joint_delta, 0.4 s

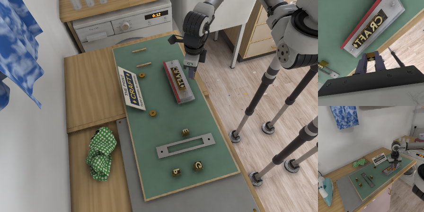R joints 96 102 -81 136 -75 88 73, 535 -142 963, 0 1 -100, -53 -85 0, 23. Torso joints 630. Base. Camera 760 387 1624, -7 -53 -84, -96 26 -8

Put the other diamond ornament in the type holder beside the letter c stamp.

R511520487455506491621496
